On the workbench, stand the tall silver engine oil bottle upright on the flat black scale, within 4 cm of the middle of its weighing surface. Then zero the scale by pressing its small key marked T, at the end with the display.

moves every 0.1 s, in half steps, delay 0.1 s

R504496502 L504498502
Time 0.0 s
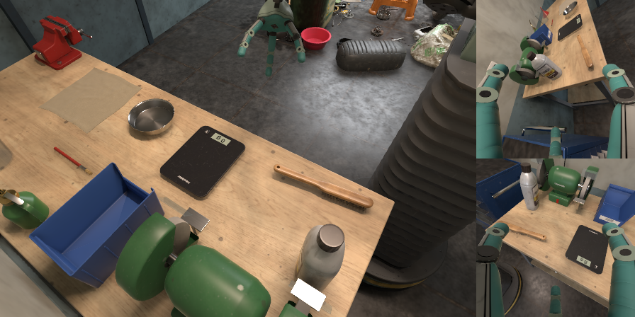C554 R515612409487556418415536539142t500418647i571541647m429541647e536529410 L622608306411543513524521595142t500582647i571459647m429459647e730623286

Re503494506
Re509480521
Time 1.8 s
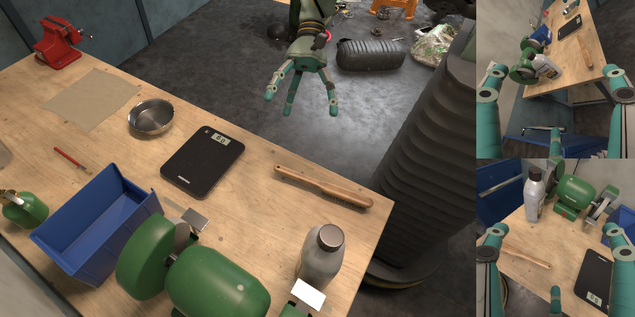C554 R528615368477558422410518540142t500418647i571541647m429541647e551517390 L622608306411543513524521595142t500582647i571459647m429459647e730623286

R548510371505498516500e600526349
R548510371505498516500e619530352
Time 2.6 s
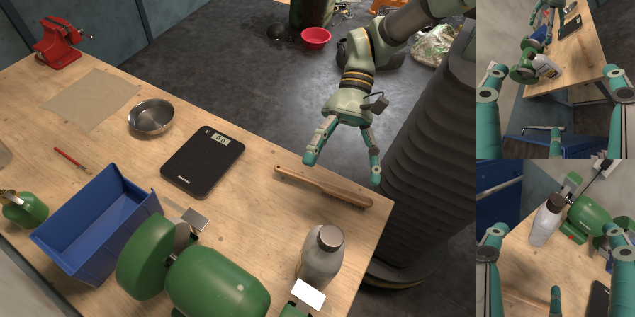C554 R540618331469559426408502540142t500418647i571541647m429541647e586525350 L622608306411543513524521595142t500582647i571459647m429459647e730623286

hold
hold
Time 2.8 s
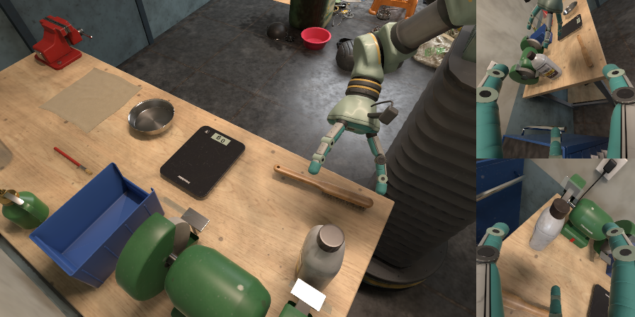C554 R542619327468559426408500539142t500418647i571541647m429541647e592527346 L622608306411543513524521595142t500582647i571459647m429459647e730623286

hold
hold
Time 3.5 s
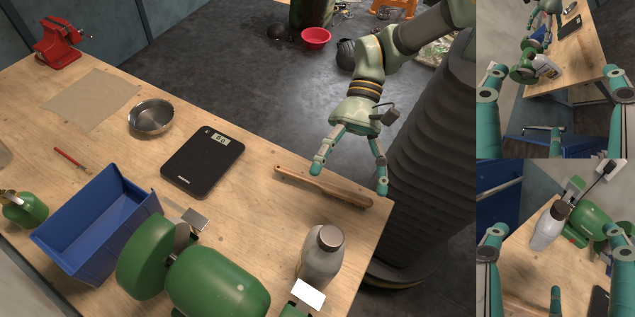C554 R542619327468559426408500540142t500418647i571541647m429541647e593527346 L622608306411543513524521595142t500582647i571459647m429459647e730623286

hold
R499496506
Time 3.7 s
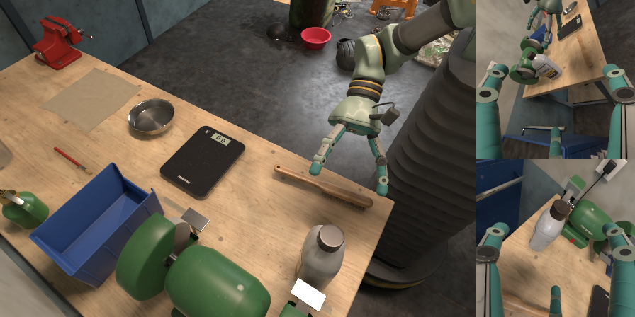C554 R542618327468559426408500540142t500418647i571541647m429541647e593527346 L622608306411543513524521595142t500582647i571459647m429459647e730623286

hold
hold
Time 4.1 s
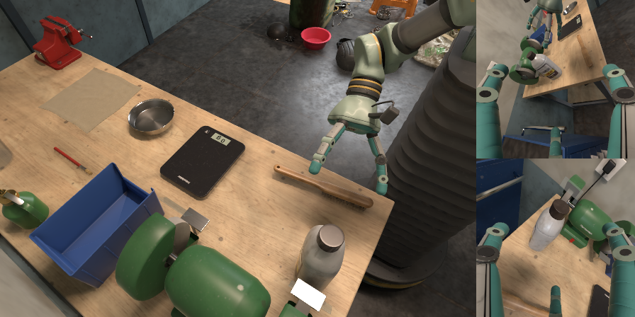C554 R541618327468559426408500540142t500418647i571541647m429541647e593527346 L622608306411543513524521595142t500582647i571459647m429459647e730623286

R480570453e498586456
R473586440e492600455
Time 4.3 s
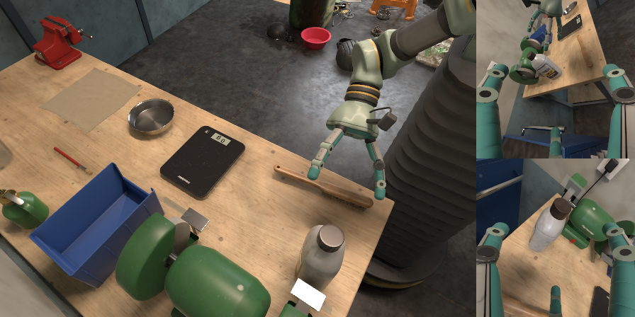C554 R541622325468559426408500539142t500418647i571541647m429541647e593529344 L622608306411543513524521595142t500582647i571459647m429459647e730623286

R469596430e494606456
R468598424e493604462
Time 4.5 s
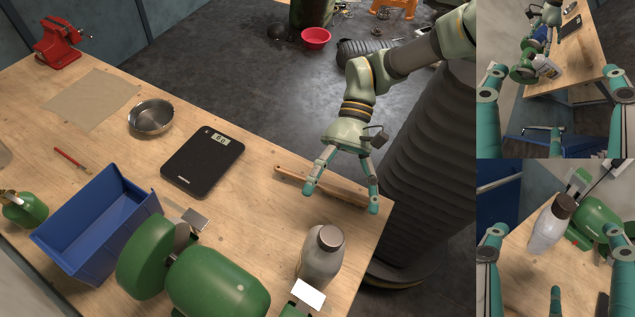C554 R538629320469559426408500539142t500418647i571541647m429541647e592536341 L622608306411543513524521595142t500582647i571459647m429459647e730623286

R467590421e494594469
R468578424e491580479
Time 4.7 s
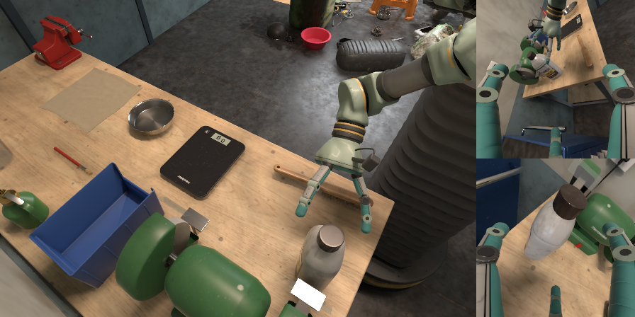C554 R536636314469559426408500538142t500418647i571541647m429541647e592544338 L622608306411543513524521595142t500582647i571459647m429459647e730623286

R472560433e491562486
R477542445e494550490
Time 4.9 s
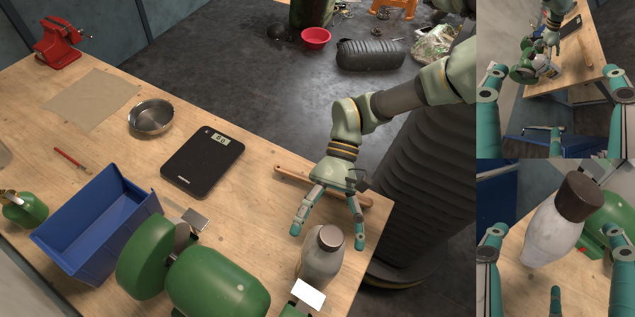C554 R533642308469559426408500538142t500418647i571541647m429541647e591551336 L622608306411543513524521595142t500582647i571459647m429459647e730623286

R485524465e494532494
R491510482
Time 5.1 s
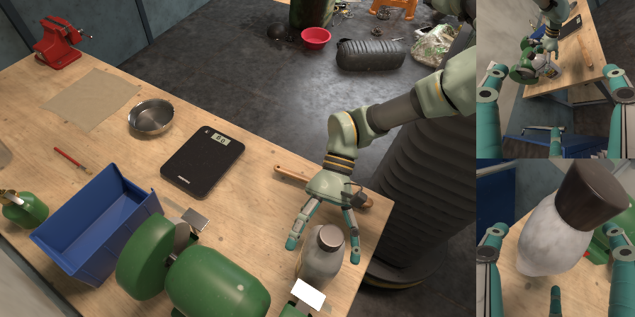C554 R531646303469559426408500539142t500418647i571541647m429541647e591555335 L622608306411543513524521595142t500582647i571459647m429459647e730623286

hold
Rt500504500i497498500m503498500
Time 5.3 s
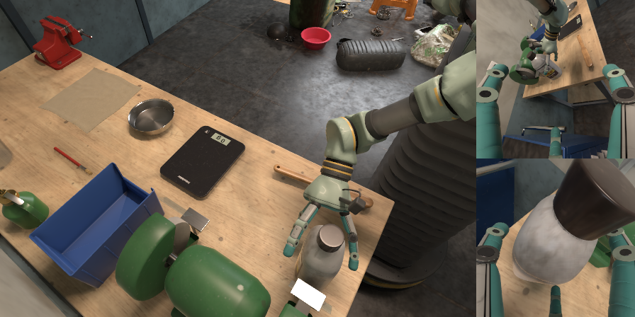C554 R530647302469559426408500539142t500418647i571541647m429541647e591556335 L622608306411543513524521595142t500582647i571459647m429459647e730623286

Rt500512500i490494500m510494500
Ri490494500m510494500
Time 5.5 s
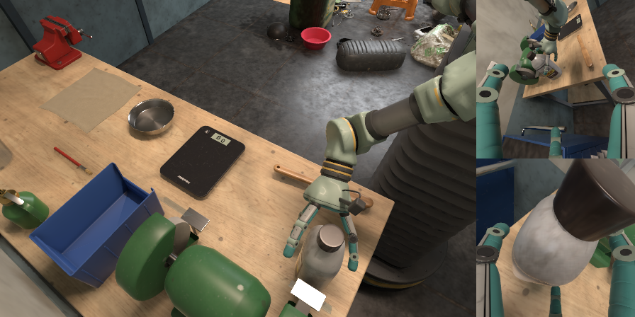C554 R530647302469559426408500539142t500421647i569540647m431540647e591557334 L622608306411543513524521595142t500582647i571459647m429459647e730623286

Rt500510500i491495500m509495500
Rt500507500i491495500m509495500
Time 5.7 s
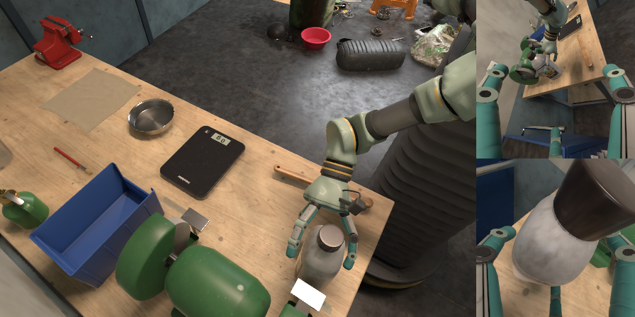C554 R530647301469559426408500539125t500429647i561535647m439535647e591557334 L622608306411543513524521595142t500582647i571459647m429459647e730623286

Rt500506500i491495500m509495500
Rt500505500i491495500m509495500
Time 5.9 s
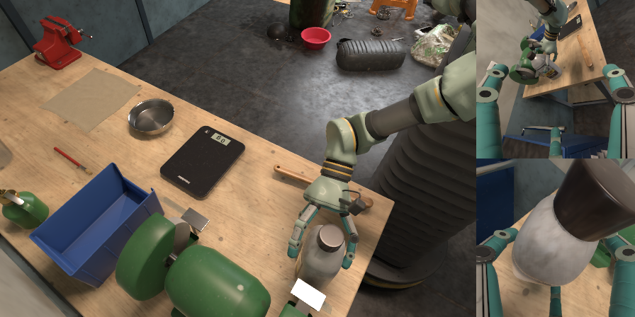C554 R530647301469559426408500539115t500434647i556532647m444532647e591557334 L622608306411543513524521595142t500582647i571459647m429459647e730623286

Rt500506500i491495500m509495500
Rt500494500i491495500m509495500
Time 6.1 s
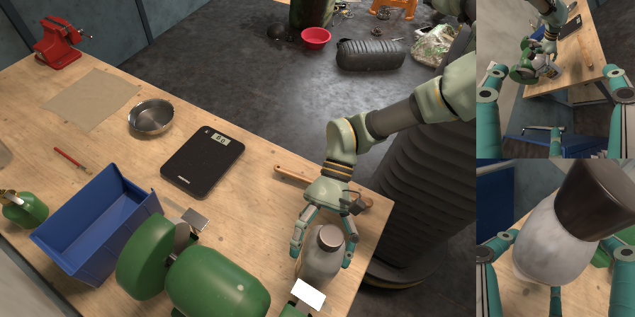C554 R531647301469559426408500539105t500436647i551529647m449529647e591557334 L622608306411543513524521595142t500582647i571459647m429459647e730623286

Ri491495500m509495500
Ri490494500m510494500
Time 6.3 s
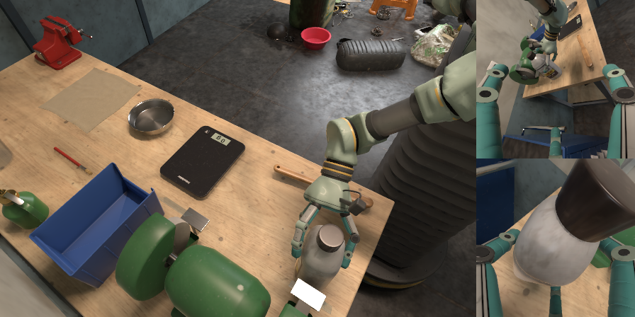C554 R531647301469559426408500539098t500434647i546526647m454526647e591557334 L622608306411543513524521595142t500582647i571459647m429459647e730623286

Ri490494500m510494500
Ri490494500m510494500
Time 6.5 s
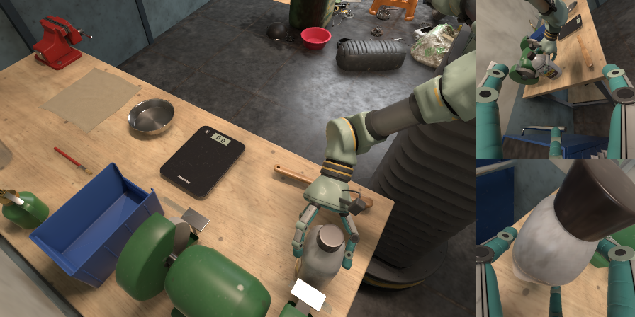C554 R530647302469559426408500539092t500430647i540523647m460523647e591557334 L622608306411543513524521595142t500582647i571459647m429459647e730623286

Rt500513500i496498499m503498499
Rt500522500i488493497m511494497
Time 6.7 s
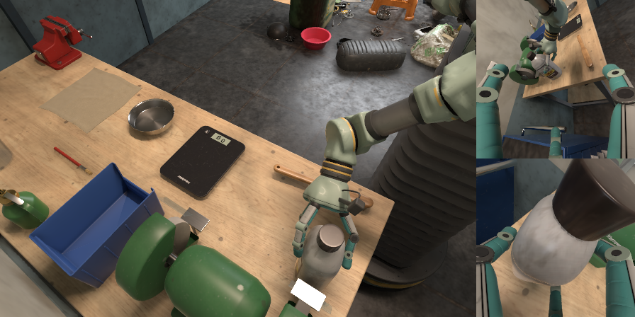C554 R530647302468559426408500539086t500430647i536521647m465520647e591557334 L622608306411543513524521595142t500582647i571459647m429459647e730623286

Rt500530498i478487491m521488491
Rt500532497i471481487m528483487
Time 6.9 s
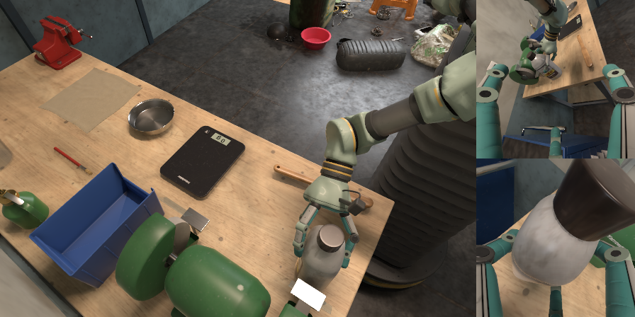C554 R531647301469559426408500539079t500437647i534522647m467521646e591557334 L622608306411543513524521595142t500582647i571459647m429459647e730623286

Ri474480488m526481488
Ri481479490m519480491
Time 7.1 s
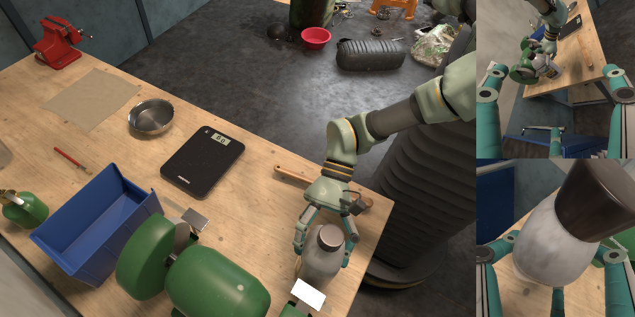C554 R531647301469559426408500539070t500438647i526523645m476522643e591557334 L622608306411543513524521595142t500582647i571459647m429459647e730623286

Ri486478491m510480494
Ri487478492m509480495
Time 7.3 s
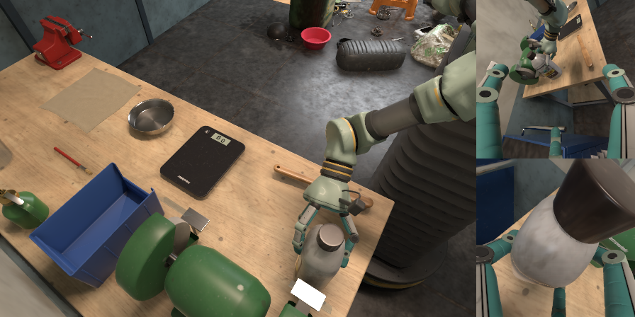C554 R530647301469559426408500539068t500438646i524522644m478521643e591556334 L622608306411543513524521595142t500582647i571459647m429459647e730623286

Rm508479495
hold
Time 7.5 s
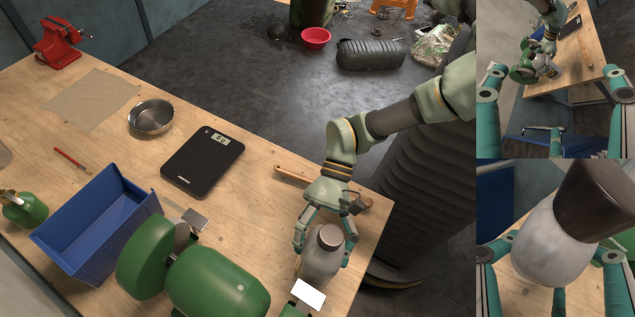C554 R530647302468559426408499539068t500437646i525522644m479521643e591556334 L622608306411543513524521595142t500582647i571459647m429459647e730623286

R501496503t500531497i488478492m507479495
R501486503
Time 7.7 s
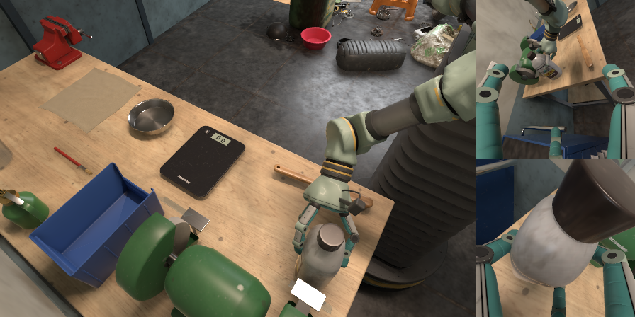C554 R530647302468559426408499539068t500437646i525522645m479521643e591556334 L622608306411543513524521595142t500582647i571459647m429459647e730623286

R501472503i489478492m505479495
R501452503
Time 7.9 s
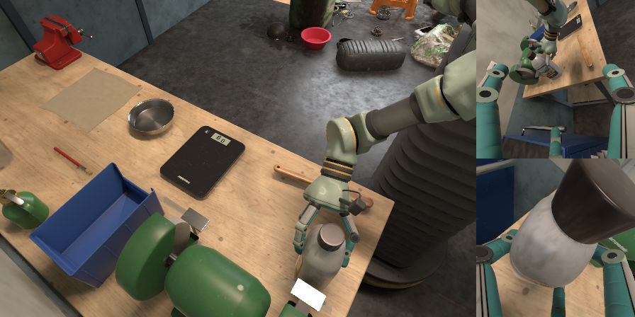C554 R530647302469560426408499539068t500436646i524521644m478520644e591556334 L622608306411543513524521595142t500582647i571459647m429459647e730623286

R499434502i492478493m506480494
R498426504
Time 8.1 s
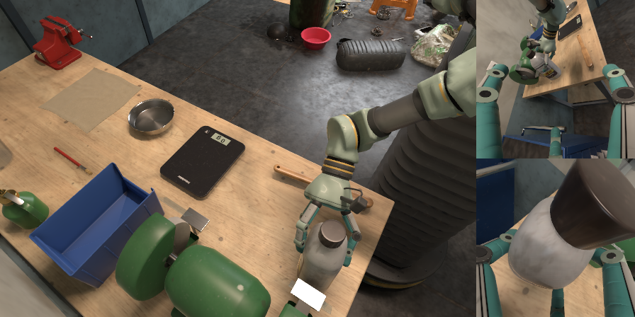C554 R530644301469560426408499539067t500435646i523521644m477519644e592554335 L622608306411543513524521595142t500582647i571459647m429459647e730623286

R501428507i494478494m505480495
R499444506
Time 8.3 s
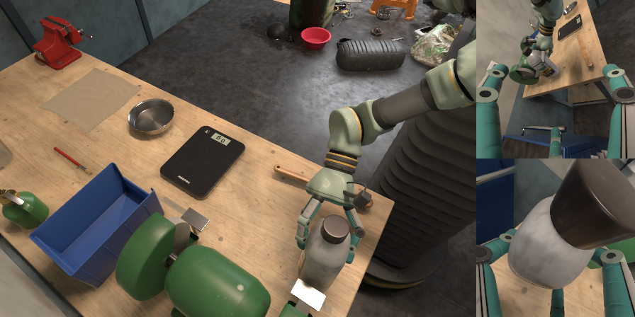C554 R530638301468559426408499539067t500435646i523520644m477518644e593550335 L622608306411543513524521595142t500582647i571459647m429459647e730623286

R500466504498500499500i495477494m504480495
hold
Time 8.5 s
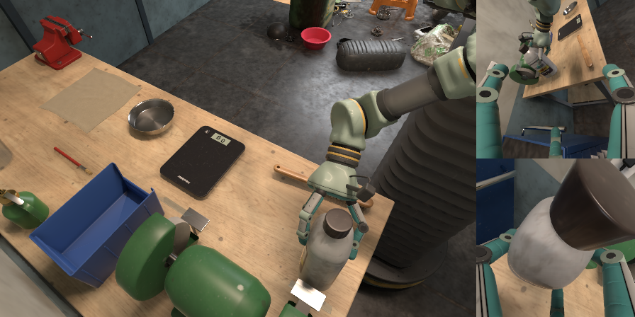C554 R531634302468559426408499539067t500435646i523520644m476518644e594546336 L622608306411543513524521595142t500582647i571459647m429459647e730623286

Ri497477494m504480495
hold
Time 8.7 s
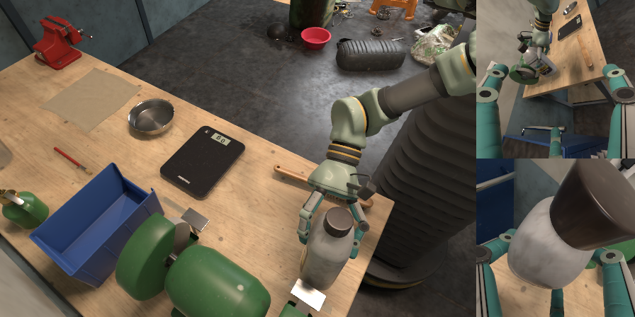C554 R530634302468559426408499539067t500435646i523520644m476518644e594545337 L622608306411543513524521595142t500582647i571459647m429459647e730623286

Rt500533498i498476494m503480495
R498494508
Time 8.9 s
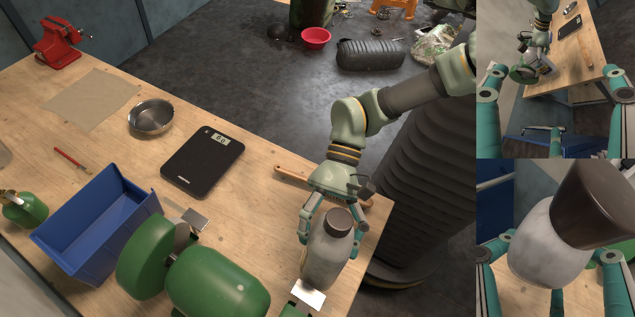C554 R530634301468559426408500539068t500435646i523520644m476518644e594545337 L622608306411543513524521595142t500582647i571459647m429459647e730623286

R482494526498504499500
R463494548498508499500
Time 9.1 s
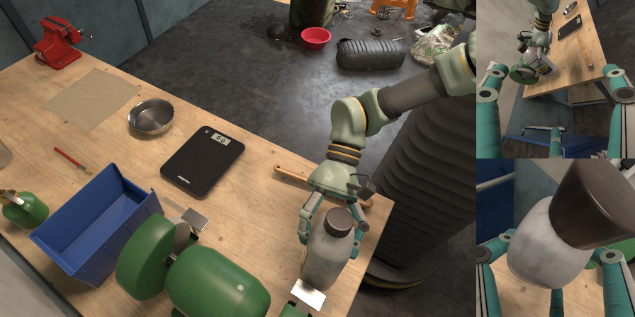C554 R530634302468559426408500539068t500434646i523519644m476517644e594545337 L622608306411543513524521595142t500582647i571459647m429459647e730623286

R438496576500512500500
R421496594501516498500e423500525
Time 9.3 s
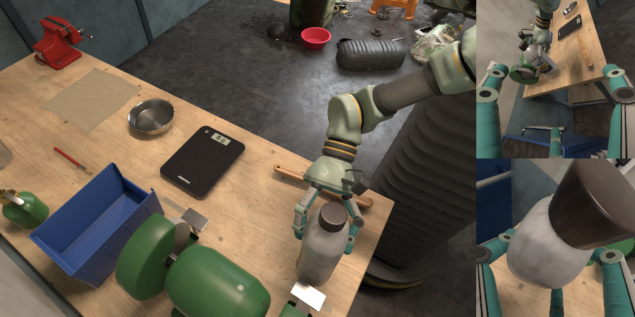C554 R527633305467559426409500541068t500434646i523519644m476517644e592545337 L622608306411543513524521595142t500582647i571459647m429459647e730623286

R409498608503518499500e411500532
R405498615503520499500
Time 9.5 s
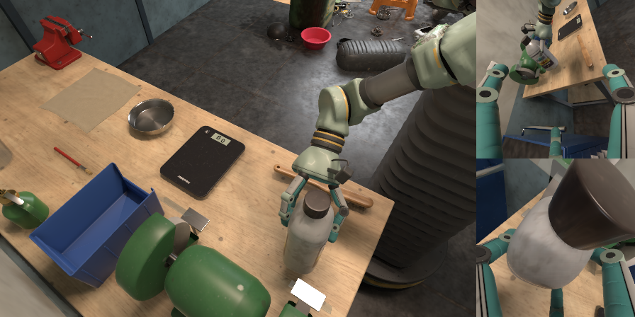C554 R521634312464559428410499545068t500434646i523519644m476517644e587545339 L622608306411543513524521595142t500582647i571459647m429459647e730623286

R404498617502520501500e423522525
R404498617502522501500e434540517
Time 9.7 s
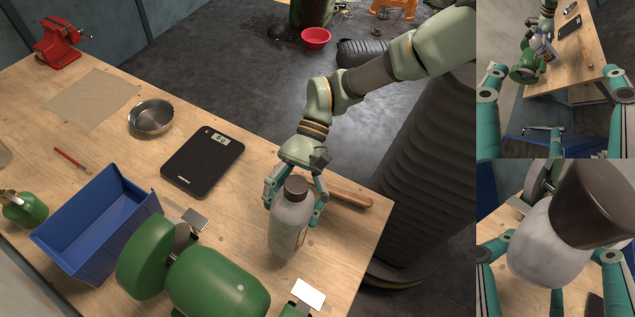C554 R514634321460560431413499549068t500434646i523519644m476517644e581545341 L622608306411543513524521595142t500582647i571459647m429459647e730623286

R404498617502522501500i499477495m502480495e437550517
R403496616502522501500e434546522
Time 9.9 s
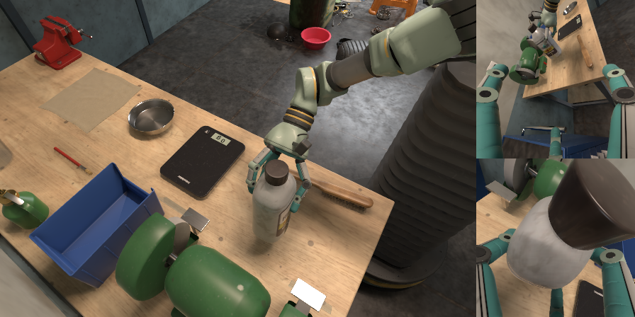C554 R506634330456560433416499554068t500434646i523519644m476517644e575547343 L622608306411543513524521595142t500582647i571459647m429459647e730623286

R403496616503522499500e436550523
R403496616503522499500
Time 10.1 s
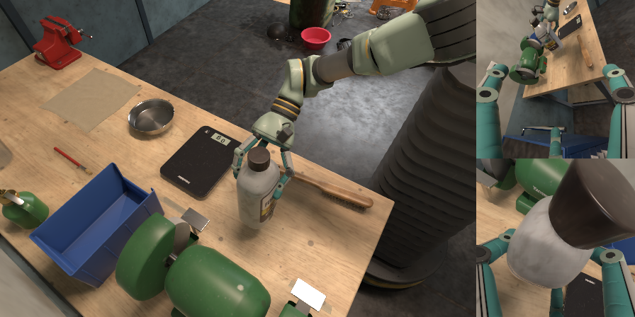C554 R498634338452561436419498559068t500434645i524519644m476517644e570551345 L622608306411543513524521595142t500582647i571459647m429459647e730623286

R404496617503522499500
R404496617502522501500
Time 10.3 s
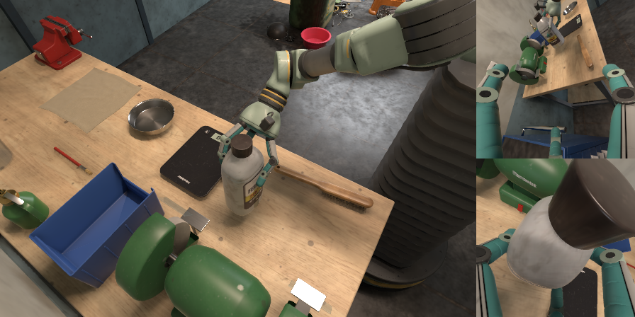C554 R491634347449562440422498563068t500434645i524519644m476517644e565554347 L622608306411543513524521595142t500582647i571459647m429459647e730623286

R404496617502520501500
R404496617502520501500
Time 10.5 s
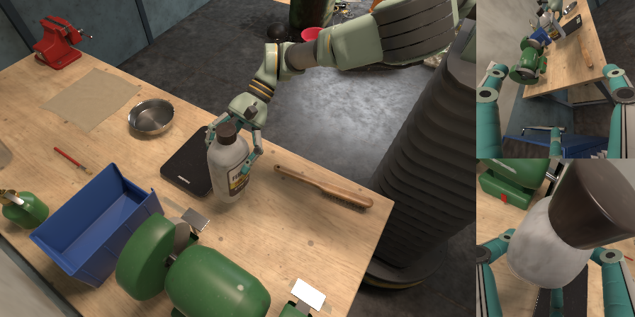C554 R483635356446562443426497567068t500434645i524519644m476517644e559556351 L622608306411543513524521595142t500582647i571459647m429459647e730623286

R407496612502520501500
R412496607502520501500
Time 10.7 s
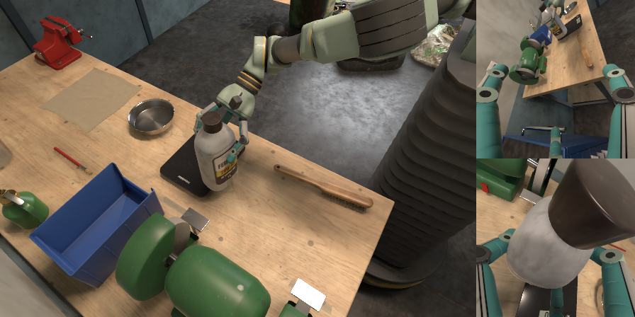C554 R476635365443562446430497571068t500434645i524519644m475517644e553558356 L622608306411543513524521595142t500582647i571459647m429459647e730623286

R426496592502518501500
R442494576502514501500
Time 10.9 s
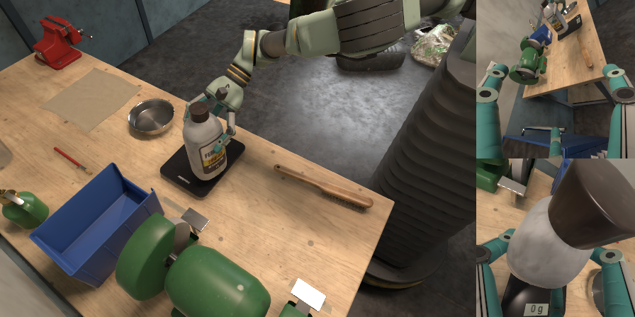C554 R468635373440562450433496574068t500434645i524519644m475517644e547560361 L622608306411543513524521595142t500582647i571459647m429459647e730623286

R465494549
hold
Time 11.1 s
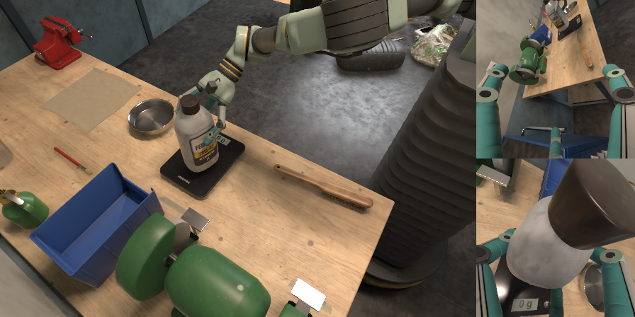C554 R464635379438563452436496577068t500434645i524519645m475517644e544561365 L622608306411543513524521595142t500582647i571459647m429459647e730623286

hold
R503492504
